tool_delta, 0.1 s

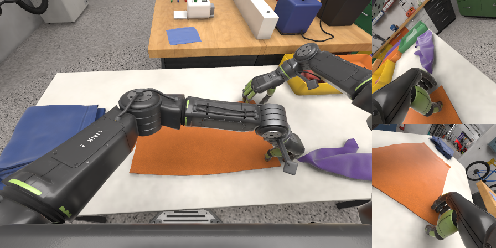R 285 487 446, -2 100 0, -100 -2 -5, 42, tips 15 18 125, 21 76 125, 4 75 125, -13 76 122, -28 78 109. L 297 488 202, 0 100 0, -100 0 -5, 43, tips 15 -18 124, 21 -75 126, 4 -76 125, -13 -76 122, -28 -78 109. Base. Head 0 55. Camera 508, 0 82 57, 100 0 0

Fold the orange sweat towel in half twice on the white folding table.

R500500501500500500499t500500500i500500500m500500500r500500500 L500500501500500500499t500500500i500499500m500500500r500500500
